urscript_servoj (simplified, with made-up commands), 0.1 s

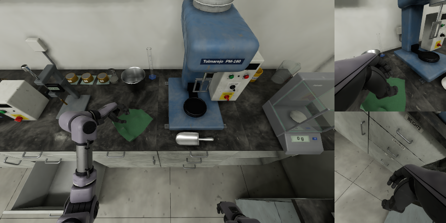R joints -46 0 132 0 -74 0, 131 -270 757, -43 0 -90, 90 0 -43, 41, tips 15 19 124, 23 75 125, 5 75 125, -11 40 66, -27 38 59. L joints 19 14 114 42 -85 17, 558 210 1007, 3 -51 -86, -98 13 -12, 30, tips 15 -24 125, 22 -69 125, 5 -69 125, -11 -40 66, -27 -38 59. Torso joints 470. Base. Head 0 57. Camera 230 0 1570, 54 0 -84, 0 -100 0
right: servoj([-0.7989, 0.0023, 2.2990, 0.0061, -1.2995, 0.0009])
right: rq_move(145)
right: set_thumb([0.015, 0.019, 0.124])
right: set_index([0.023, 0.075, 0.125])
right: set_middle([0.005, 0.075, 0.125])
right: set_ring([-0.011, 0.040, 0.066])
right: set_little([-0.027, 0.038, 0.059])
left: servoj([0.3392, 0.2392, 1.9831, 0.7251, -1.4837, 0.2937])
left: rq_move(176)
left: set_thumb([0.015, -0.024, 0.125])
left: set_index([0.022, -0.069, 0.125])
left: set_middle([0.005, -0.069, 0.125])
left: set_ring([-0.011, -0.040, 0.066])
left: set_little([-0.027, -0.038, 0.059])
set_torso([0.470])
set_base([0.000, 0.000, 0.0000])
set_head([-0.0009, 1.0016])

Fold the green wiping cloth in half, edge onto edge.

right: servoj([-0.7987, 0.0013, 2.2987, 0.0060, -1.2997, 0.0003])
right: rq_move(144)
right: set_thumb([0.016, 0.018, 0.125])
right: set_middle([0.005, 0.075, 0.126])
right: set_ring([-0.012, 0.040, 0.066])
left: servoj([0.3750, 0.2123, 1.8891, 0.7053, -1.4999, 0.0998])
left: rq_move(190)
left: set_thumb([0.015, -0.025, 0.125])
left: set_index([0.022, -0.068, 0.125])
left: set_middle([0.005, -0.067, 0.125])
left: set_ring([-0.011, -0.041, 0.066])
left: set_little([-0.027, -0.038, 0.060])
set_head([0.0013, 1.0016])
